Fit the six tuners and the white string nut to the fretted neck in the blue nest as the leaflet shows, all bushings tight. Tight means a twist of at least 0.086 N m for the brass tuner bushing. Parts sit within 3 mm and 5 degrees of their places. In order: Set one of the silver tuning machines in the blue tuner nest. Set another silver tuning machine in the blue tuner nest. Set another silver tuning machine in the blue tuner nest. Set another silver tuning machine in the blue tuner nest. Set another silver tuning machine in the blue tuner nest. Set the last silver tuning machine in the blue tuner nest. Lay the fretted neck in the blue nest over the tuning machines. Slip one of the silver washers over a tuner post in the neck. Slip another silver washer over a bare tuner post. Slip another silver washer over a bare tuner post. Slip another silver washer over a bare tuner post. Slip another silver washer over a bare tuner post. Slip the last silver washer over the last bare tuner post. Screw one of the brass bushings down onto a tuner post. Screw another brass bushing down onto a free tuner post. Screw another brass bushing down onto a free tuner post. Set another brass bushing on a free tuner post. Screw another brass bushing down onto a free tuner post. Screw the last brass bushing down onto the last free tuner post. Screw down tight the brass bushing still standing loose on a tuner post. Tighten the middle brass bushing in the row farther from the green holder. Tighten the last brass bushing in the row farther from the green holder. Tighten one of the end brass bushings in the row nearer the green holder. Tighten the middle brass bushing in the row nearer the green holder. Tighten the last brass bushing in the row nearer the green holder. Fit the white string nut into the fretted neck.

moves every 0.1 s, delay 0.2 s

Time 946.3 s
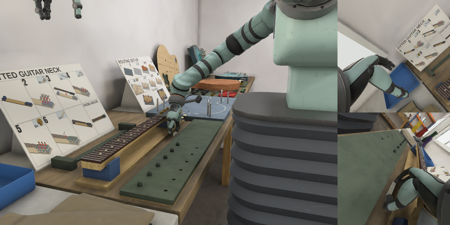C514 R505585508500600500461500408024t513514591i513564591m506537555e570500550 L443486409501600500594499467070t512502605i518420605m503419605e493457332

R504492499
R507494497
R511496496
R514497495
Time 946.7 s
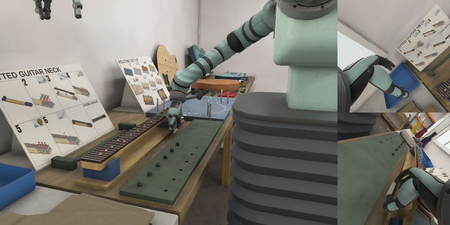C514 R506582508500600500461500408024t513514591i513564591m506537555e571498552 L443486408501600500594499467070t512502605i518420605m503419605e493457332

R516498494500499499500e505495503
R516499494e505495503
R514499495e506497503
R511499496e505498502
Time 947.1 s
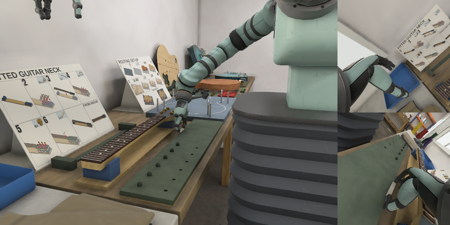C514 R513582505501600501461501408024t513514591i513564591m506537555e574496554 L443486409501600500594499467070t512502605i518420605m503419605e493457332

R509499497e503499501
R505499497e502500500
Re500501500
hold
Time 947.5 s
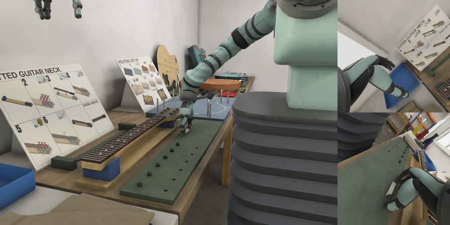C514 R516582504501600500461501408024t513514591i513564591m506537555e576495554 L443486409501600500594499467070t512502605i518420605m503419605e493457332

R501499500
hold
R501499500500501501500
R501499500500503501500
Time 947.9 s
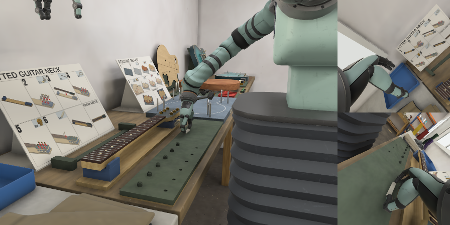C514 R516582504501600500461501408024t513514591i513564591m506537555e576495555 L443486409501600500594499467070t512502605i518420605m503419605e493457332

R501498500500506500500
R501498499500510500500
R501499499500514500500
R501499500500516500500
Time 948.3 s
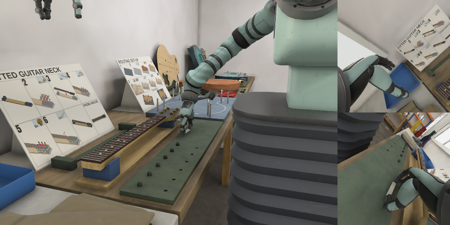C514 R516582504500600500453500412024t513514591i513564591m506537555e577494555 L443486409501600500594499467070t512502605i518420605m503419605e493457332

R502498499500517500500
R502498499500517501500
R501499499500517501500
R501499499500518500500
